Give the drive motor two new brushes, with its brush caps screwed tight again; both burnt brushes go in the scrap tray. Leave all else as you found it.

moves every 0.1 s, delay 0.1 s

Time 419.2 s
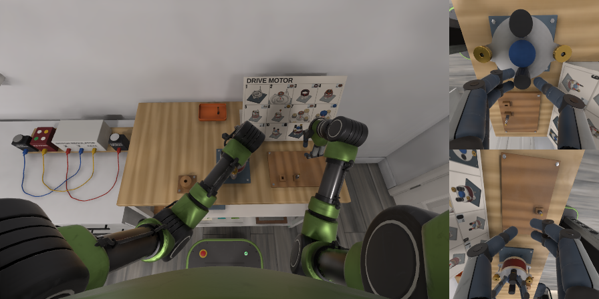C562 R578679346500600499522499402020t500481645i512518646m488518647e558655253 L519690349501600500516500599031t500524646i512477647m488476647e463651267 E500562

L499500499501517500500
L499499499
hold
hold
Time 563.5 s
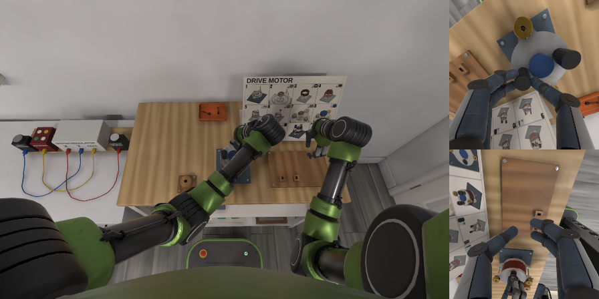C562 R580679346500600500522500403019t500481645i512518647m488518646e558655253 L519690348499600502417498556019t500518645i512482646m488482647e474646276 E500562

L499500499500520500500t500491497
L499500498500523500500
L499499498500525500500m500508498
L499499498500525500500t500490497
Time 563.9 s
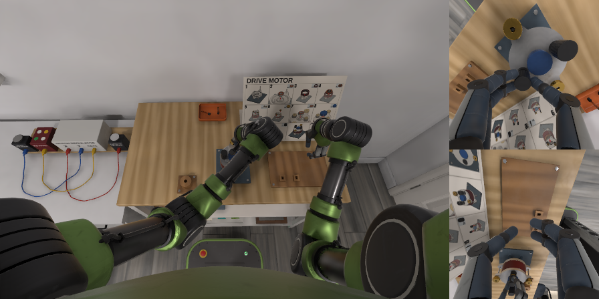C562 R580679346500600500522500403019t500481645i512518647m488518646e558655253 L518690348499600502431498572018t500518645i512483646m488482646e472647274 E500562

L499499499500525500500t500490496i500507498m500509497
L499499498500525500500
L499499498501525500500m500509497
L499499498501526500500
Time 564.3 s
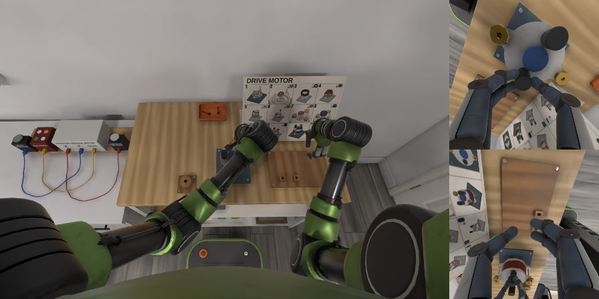C562 R580679346500600500522500403019t500481645i512518647m488518646e558655253 L518690348499600502457498590018t500518645i512483646m488483646e468649270 E500562

L499499498500525500500
L499499499500525500500
L499499499500525500500
L499499498500526500500
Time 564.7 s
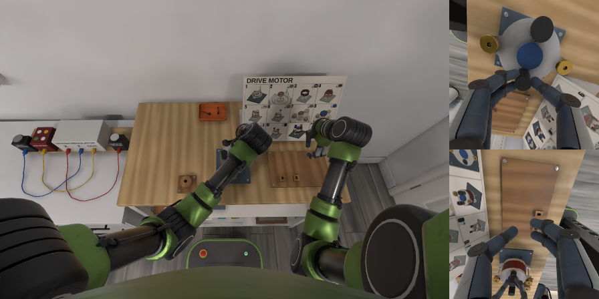C562 R580679346500600500522500403019t500481645i512518647m488518646e558655253 L518690349499600502481498598018t500518645i512484646m488483646e465651268 E500562

L499499498500526500500
L499499498500525500500
L498499498500525500500
L498499498500522500500
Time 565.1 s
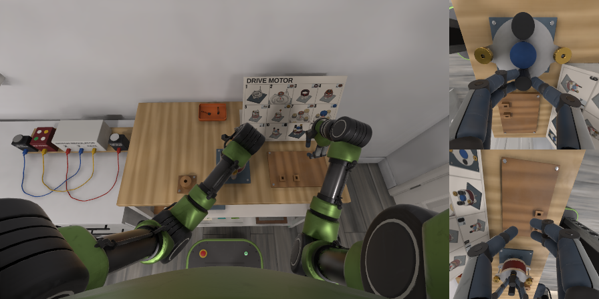C562 R580679346500600500522500403019t500481645i512518647m488518646e558655253 L518690349500600502511498599018t500519645i512484646m488483646e463652266 E500562

L498499498500518500500
L498499498500512500500
hold
hold
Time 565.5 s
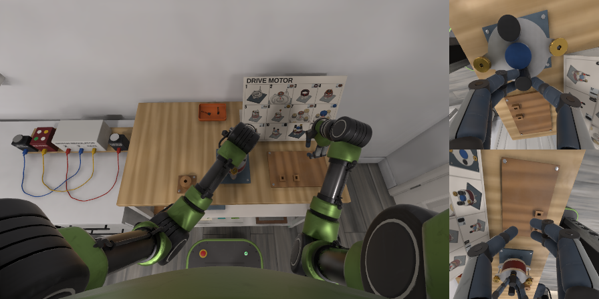C562 R580679346500600500522500403019t500481645i512518647m488518646e558655253 L518690349500600502531498595018t500519645i512484646m488483646e461652265 E500562

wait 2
Lt500493498i500503499m500505499
Lt500499500i500501500m500501500
Lt500501500i500499500m500499500
Lt500502500i500497500m500497500
Lt500503500i500496500m500496500
Li500496500m500496500
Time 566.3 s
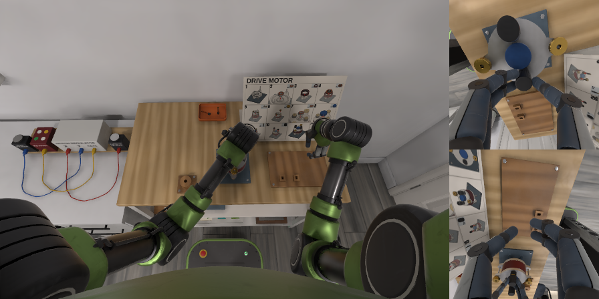C562 R580679346500600500522500403019t500481645i512518647m488518646e558655254 L518690349500600502531498595022t500521646i512483646m488482647e461652265 E500562

L499500499t500502499
Li500498500m500498500
Lt500501500i500498500
Li500498501m500499500
Lm500499500
Li500498500
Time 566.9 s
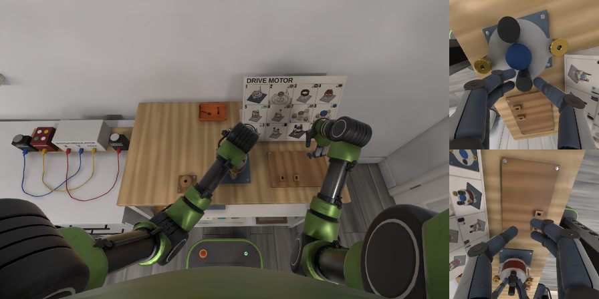C562 R580679347500600500522500403019t500481645i512518647m488518646e558655254 L518690349500600502531498595030t500524645i512477647m488477647e461652265 E500562

L499499499500499499500i500499500
L499499499500495499500
L499499499500489500500
L499499499501483500500
L500499498501478500500
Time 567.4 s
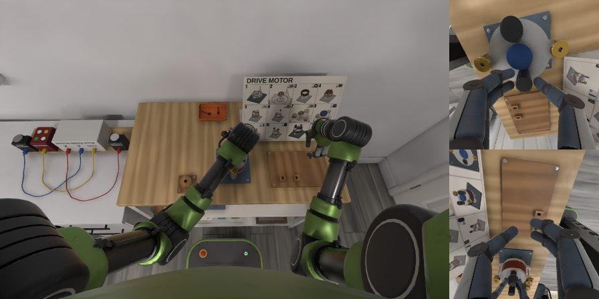C562 R580679347500600500522500403019t500481645i512518647m488518646e558655254 L518690349500600502524498597031t500524645i512477647m488477647e461652265 E500562

L499500498500476500500
L499499499500475500500
L499499500500475500500
L499499500501475500500
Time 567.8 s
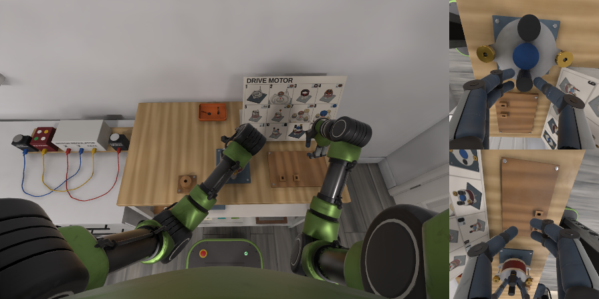C562 R580679347500600500522500403019t500481645i512518647m488518646e558655254 L518690348500600502493498600031t500524645i512477647m488477647e464651267 E500562

L499500500500475500500
L500499499500475499500
L500499499500475500500
L499499499500475500500
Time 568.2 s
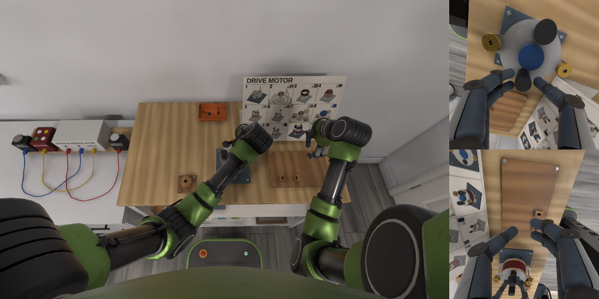C562 R580679346500600500522500403019t500481645i512518647m488518646e558655254 L518690348500600502468498595031t500524645i512477647m488477647e466650269 E500562

L499499499500475500500
L499499499500475500500
L499499499500475500500
L499499499500474500500
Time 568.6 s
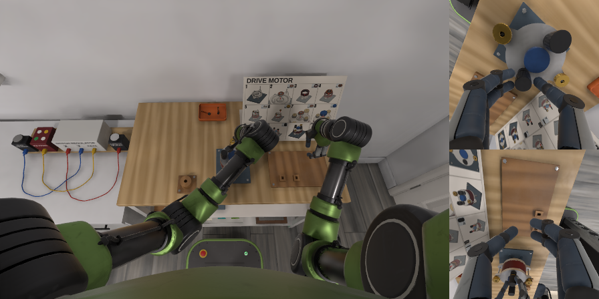C562 R580679346500600500522500403019t500481645i512518647m488518646e558655254 L518690348499600502442498582031t500524645i512477647m488477647e469649272 E500562

L499499499500475500500
L499499499500476500500
L499499499500480500500
L499500499500485500500
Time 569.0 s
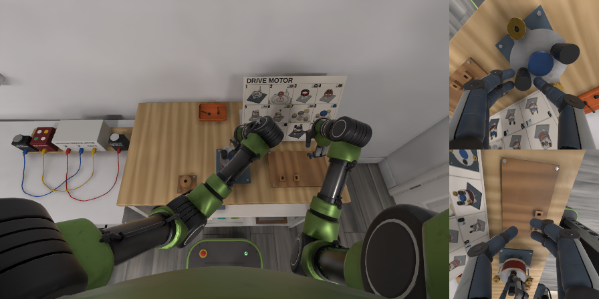C562 R580679346500600500522500403019t500481645i512518647m488518646e558655254 L519690348499600502422498562031t500524645i512477647m488477647e473647275 E500562

L499499499500491500500
hold
L499499499
hold
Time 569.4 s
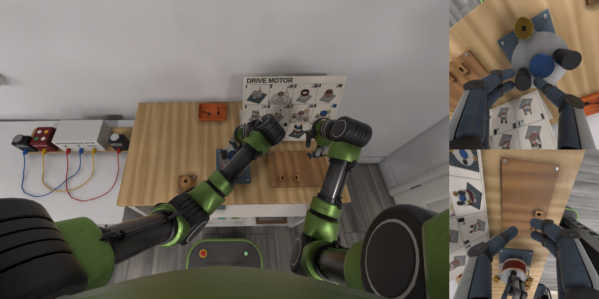C562 R580679346500600500522500403019t500481645i512518647m488518646e558655253 L519690348499600502416498554031t500524645i512477647m488477647e474646277 E500562

hold
Lt500495500i500505500m500505500
hold
Lt500495500i500505500m500505500
Lt500495500i500505500m500505500
Lt500500499i500505500m500506500
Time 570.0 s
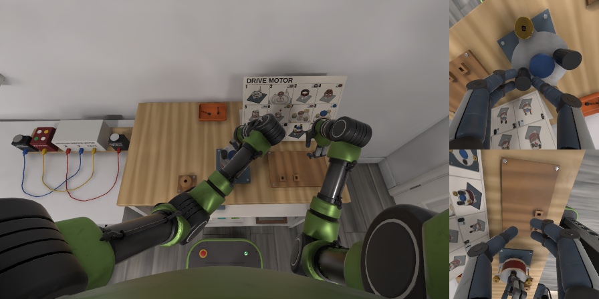C562 R580679346500600500522500403019t500481645i512518647m488518646e558655253 L519690348499600502416498553022t500520646i512481647m488481647e474646277 E500562

Lt500501500i500505500m500501500
Lt500496499i500502499m500503499
Lt500490497i500504498m500506497
Lt500487496i500507497m500509497
hold
Li500508497m500509497
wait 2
L499499499501504500500
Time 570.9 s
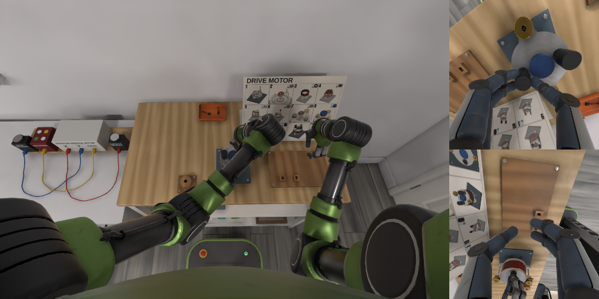C562 R580679346500600500522500403019t500481645i512518647m488518646e558655253 L519690348499600502416498553018t500518645i512483646m488482647e474646277 E500562

L499499499500509500500
L499499499500516500500
L499499499500521500500
L499499499500524500500
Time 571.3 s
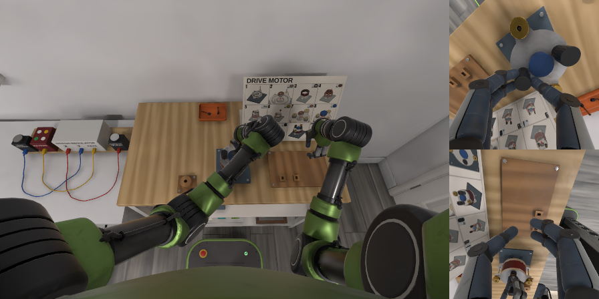C562 R580679346500600500522500403019t500481645i512518647m488518646e558655253 L519690348499600502424498565018t500518645i512483646m488482647e473647275 E500562

L499499499501525500500
L499499499501525500500
L499499499500525500500
L499499499500525500500
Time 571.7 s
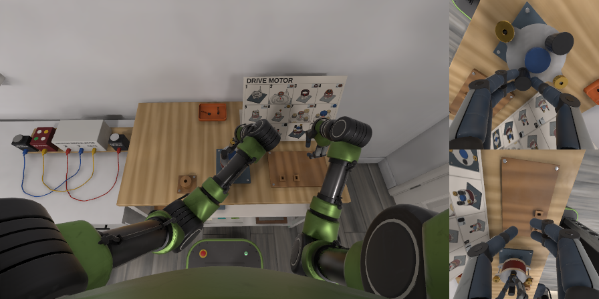C562 R580679346500600500522500403019t500481645i512518647m488518646e558655253 L519690349499600502443498582018t500518645i512483646m488482647e470648272 E500562

L499499499500525500500
L499499498501525500500
L499499498501525500500
L499499499500525500500
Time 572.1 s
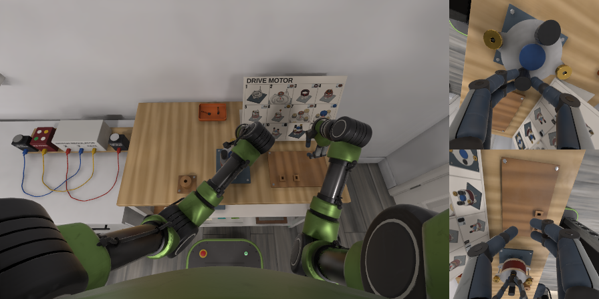C562 R580679346500600500522500403019t500481645i512518647m488518646e558655253 L518690349499600502469498595018t500518645i512484646m488482647e467650269 E500562

L499499499500525500500
L499499498500525500500
L499499498500525500500
L499499498500526500500
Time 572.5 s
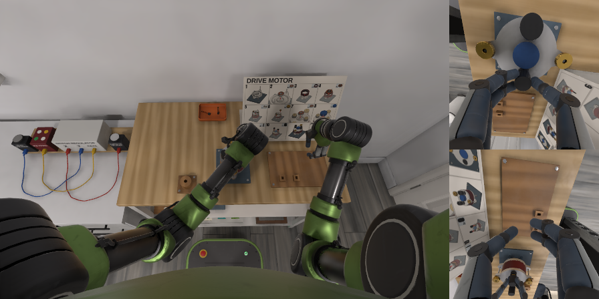C562 R580679346500600500522500403019t500481645i512518647m488518646e558655253 L518690349500600502497498600018t500518645i512484646m488483647e464651267 E500562

L498499498500525500500
L498499498500522500500
L498499498500517500500
L498499498500511500500
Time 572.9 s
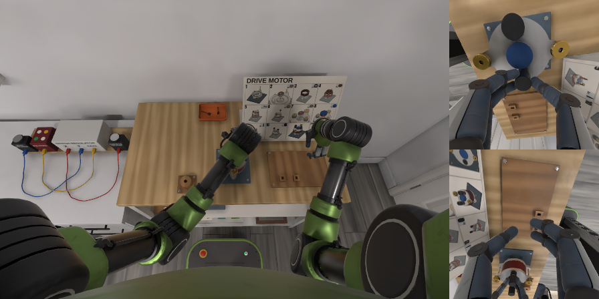C562 R580679346500600500522500403019t500481645i512518647m488518646e558655253 L518690349500600502527498596018t500518645i512484646m488483647e461652265 E500562

hold
hold
hold
hold
Lt500495498i500503499m500504499
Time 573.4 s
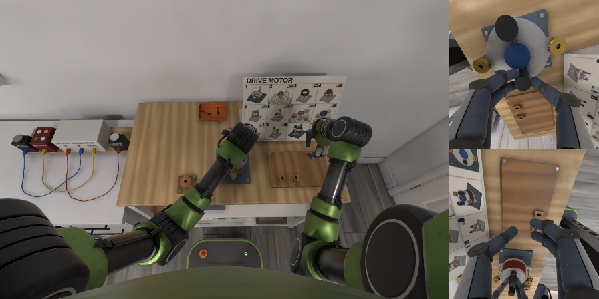C562 R580679346500600500522500403019t500481645i512518647m488518646e558655253 L518690349500600502532498595020t500520646i512484646m488482647e460652265 E500562

Lt500501500i500501500m500501500
Lt500501500i500498500m500498500
Lt500502500i500497500m500497500
Lt500503500i500495500m500496500
Lt500504500i500495500m500495500
Li500496500
Li500497500
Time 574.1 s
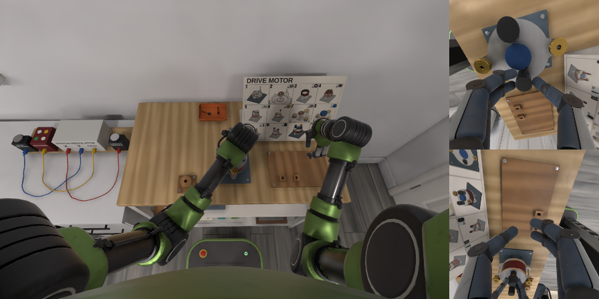C562 R580679346500600500522500403019t500481645i512518647m488518646e558655254 L518690349500600502531498595028t500524646i512479646m488478647e461652265 E500562

hold
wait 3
L499499499500498500500
L499499499500493500500
L499499499500487500500
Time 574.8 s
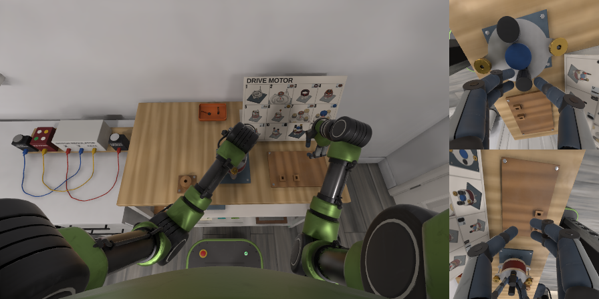C562 R580679347500600500522500403019t500481645i512518647m488518646e558655254 L518690349500600502531498595032t500525646i512477646m488476647e461652265 E500562

L499499499500481500500
L499500499501478500500
L500499500501476499500
L500499499501475499500
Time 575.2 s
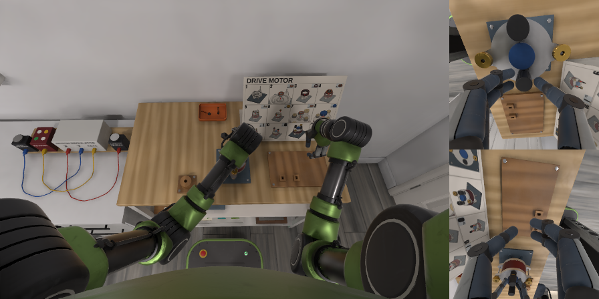C562 R580679346500600500522500403019t500481645i512518647m488518646e558655254 L518690349500600502510498599032t500525646i512477646m488476647e462652266 E500562

L500499499500475500500
L499500499500475500500
L498500499500475500500
L499499500500475500500
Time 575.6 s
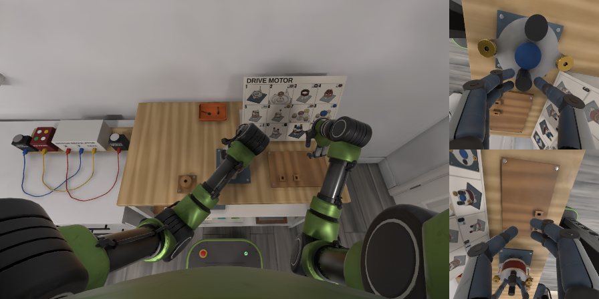C562 R580679347500600500522500403019t500481645i512518647m488518646e558655254 L518690349500600502481498598032t500525646i512477646m488476647e465651268 E500562

L499499499500475500500
L499499499500475500500
L499499499500475500500
L499499499500475500500
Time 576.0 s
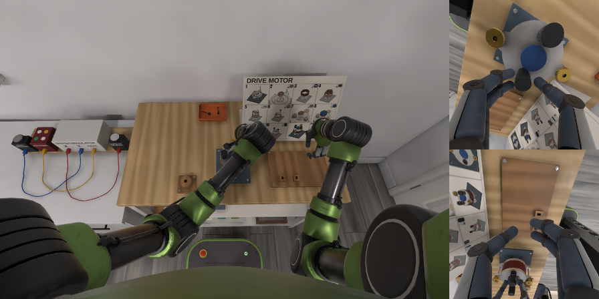C562 R580679346500600500522500403019t500481645i512518647m488518646e558655254 L518690349499600502457498590032t500525646i512477646m488476647e468650270 E500562

L499499499500475500500
L499499499500475500500
L499499499500475500500
L499499499500477500500
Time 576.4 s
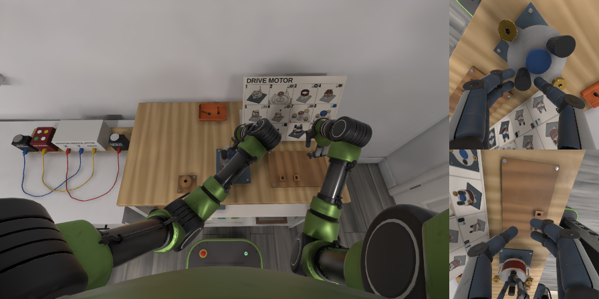C562 R580679346500600500522500403019t500481645i512518647m488518646e558655254 L518690349499600502430498571032t500525646i512477646m488476647e472647274 E500562

L499499498500480500500
L499499499500486500500
L499499499500492500500
hold
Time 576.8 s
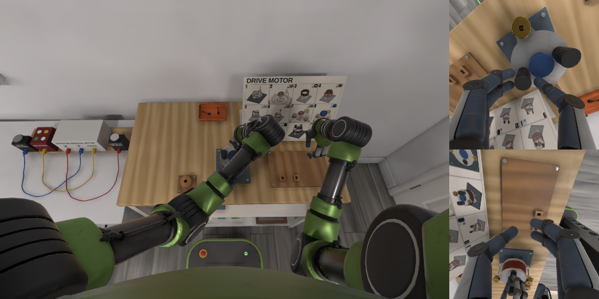C562 R580679346500600500522500403019t500481645i512518647m488518646e558655253 L519690348499600502417498556032t500525646i512477646m488476647e474646276 E500562

hold
hold
Lt500495500i500504500m500505500
Lt500494500i500505500m500506500
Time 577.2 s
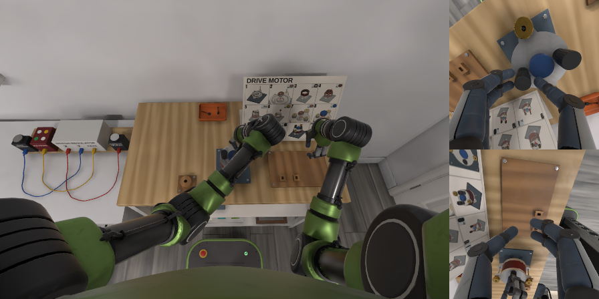C562 R580679346500600500522500403019t500481645i512518647m488518646e558655254 L519690348499600502415498553031t500525646i512477646m488476647e474646277 E500562

hold
Lt500494500i500505500m500506500
Lt500494499i500505500m500501499
Lt500499499i500505500
Lt500496498i500502499m500504498
Lt500492497i500505498m500508498
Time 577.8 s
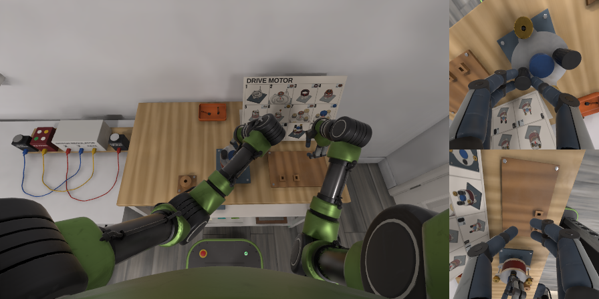C562 R580679346500600500522500403019t500481645i512518647m488518646e558655254 L519690348499600502416498554021t500519646i512482647m488481647e474646277 E500562

Lt500491497m500509498
Lm500507498
Li500505498m500507498
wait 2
L499499499500504500500t500491497i500506498
L499499499500509500500m500508498
L499499499500516500500
L499499499500521500500
